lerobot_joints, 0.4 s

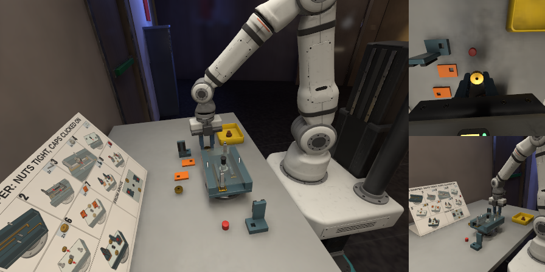R joints 16 6 130 0 44 -108, 408 -97 61, 0 0 -100, -100 -4 0, 26. Torso joints 380. Base. Camera 481 508 474, -9 -86 -51, -99 14 -6
{"j1.pos": 15.7, "j2.pos": 5.8, "j3.pos": 130.1, "j4.pos": 0.1, "j5.pos": 44.2, "j6.pos": -108.3, "grip.pos": 24, "t1.pos": 380.0, "forward.pos": 0.0, "left.pos": 0.0, "turn_left.pos": 0.0}

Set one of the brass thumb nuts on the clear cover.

{"j1.pos": 6.9, "j2.pos": -1.2, "j3.pos": 124.7, "j4.pos": 0.1, "j5.pos": 56.8, "j6.pos": -137.4, "grip.pos": 0, "t1.pos": 379.9, "forward.pos": 0.1, "left.pos": 0.0, "turn_left.pos": 0.0}
